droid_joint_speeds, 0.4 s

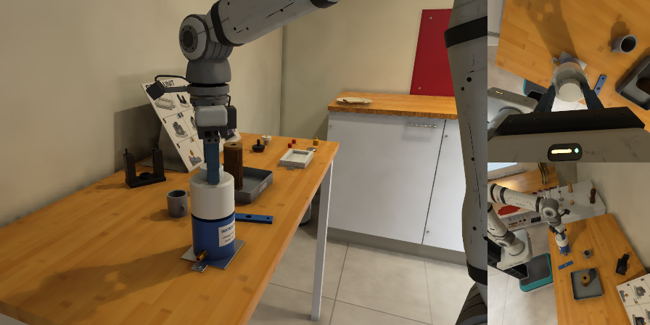R joints 27 10 100 0 71 128, 477 -208 171, 0 0 -100, 43 -90 0, 53. Torso joints 405. Camera 265 350 395, 25 -91 -33, -97 -26 0

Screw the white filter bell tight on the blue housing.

[0.00, 0.00, 0.00, -0.01, -0.01, -2.04, 0.51, 0.000]
